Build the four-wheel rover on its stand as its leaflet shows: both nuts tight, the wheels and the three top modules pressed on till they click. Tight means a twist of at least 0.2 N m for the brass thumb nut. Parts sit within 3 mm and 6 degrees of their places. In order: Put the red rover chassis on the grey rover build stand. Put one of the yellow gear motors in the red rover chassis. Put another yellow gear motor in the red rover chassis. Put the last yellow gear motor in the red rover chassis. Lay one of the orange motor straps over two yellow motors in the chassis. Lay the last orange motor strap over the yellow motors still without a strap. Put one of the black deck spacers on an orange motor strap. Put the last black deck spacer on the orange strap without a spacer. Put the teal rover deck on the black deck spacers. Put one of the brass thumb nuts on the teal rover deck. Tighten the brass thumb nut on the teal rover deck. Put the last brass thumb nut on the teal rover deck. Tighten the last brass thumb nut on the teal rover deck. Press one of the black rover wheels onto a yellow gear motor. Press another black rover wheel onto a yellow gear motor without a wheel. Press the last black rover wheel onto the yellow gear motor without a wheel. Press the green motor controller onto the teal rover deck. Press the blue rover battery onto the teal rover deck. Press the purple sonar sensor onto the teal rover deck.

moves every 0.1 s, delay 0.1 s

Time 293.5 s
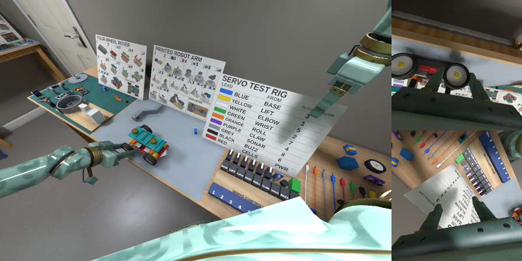C552 R584562316499600500419500441071e633535270 L428626323534570563413499549057e368557237

hold
hold
hold
hold
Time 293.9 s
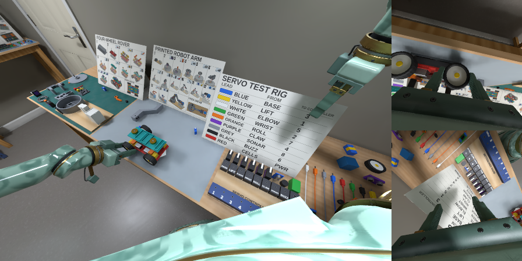C552 R584562316499600500419500441071e633535270 L428626323534570563413499549057e368557238

L501500502
L502499504
L503499504
L504499505
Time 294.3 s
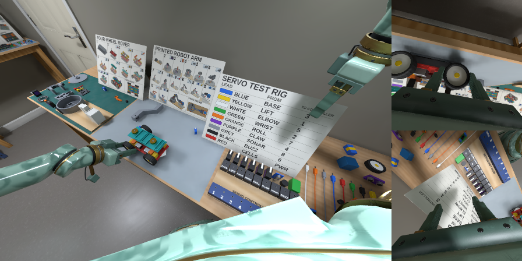C552 R584562316499600500419500441071e633535270 L428626324534570563412499548057e368557239

hold
hold
hold
L502499501
L500499498
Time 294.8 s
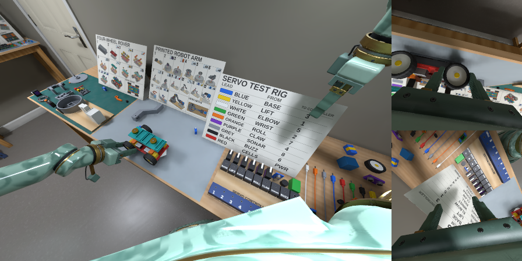C552 R584562316499600500419500441071e633536270 L428626324534570563412499548057e368557239

L500499497
hold
hold
L500499499501501500514
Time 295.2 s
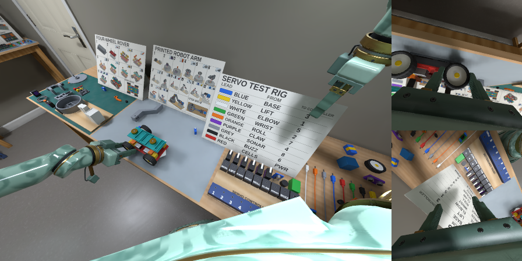C552 R584562316499600500419499441071e633535270 L428626323534570563412499548057e368557238

hold
hold
hold
hold
